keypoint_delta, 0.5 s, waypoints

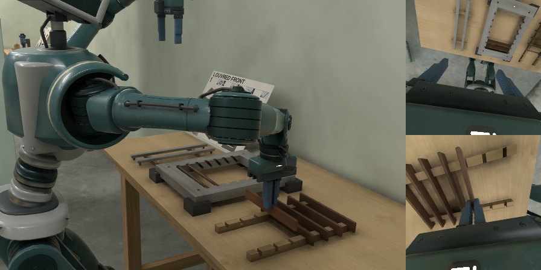R 171 463 970, 0 100 1, -88 1 -47, 6. L -103 102 1394, 0 100 0, 48 0 -88, 110. Base. Camera 1344, 0 29 96, 100 -1 0

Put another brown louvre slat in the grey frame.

R395458623540489521552498527 L500500500 B500500500
